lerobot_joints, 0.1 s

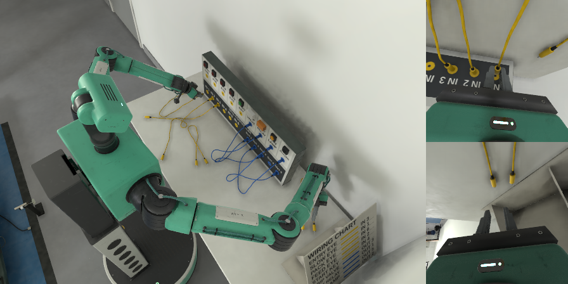R joints 77 50 -97 66 72 -108 154, 584 -554 906, -47 -43 -77, 67 -74 0, 30. L joints 78 56 -107 95 -139 36 -119, 698 347 869, 64 -8 -76, 13 99 0, 12. Torso joints 686. Base. Camera -26 -627 2127, 37 43 -82, 77 -64 0
{"right_j1.pos": 77.4, "right_j2.pos": 50.0, "right_j3.pos": -96.6, "right_j4.pos": 65.7, "right_j5.pos": 72.1, "right_j6.pos": -107.8, "right_j7.pos": 154.0, "right_grip.pos": 27, "left_j1.pos": 78.4, "left_j2.pos": 56.4, "left_j3.pos": -106.9, "left_j4.pos": 95.4, "left_j5.pos": -139.2, "left_j6.pos": 36.0, "left_j7.pos": -118.6, "left_grip.pos": 11, "t1.pos": 686.5, "forward.pos": 0.0, "left.pos": 0.0, "turn_left.pos": 0.0}

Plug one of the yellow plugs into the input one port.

{"right_j1.pos": 77.4, "right_j2.pos": 50.0, "right_j3.pos": -96.6, "right_j4.pos": 65.7, "right_j5.pos": 72.1, "right_j6.pos": -107.8, "right_j7.pos": 154.0, "right_grip.pos": 27, "left_j1.pos": 78.5, "left_j2.pos": 55.9, "left_j3.pos": -107.0, "left_j4.pos": 94.3, "left_j5.pos": -138.4, "left_j6.pos": 35.5, "left_j7.pos": -119.4, "left_grip.pos": 0, "t1.pos": 686.5, "forward.pos": 0.0, "left.pos": 0.0, "turn_left.pos": 0.0}
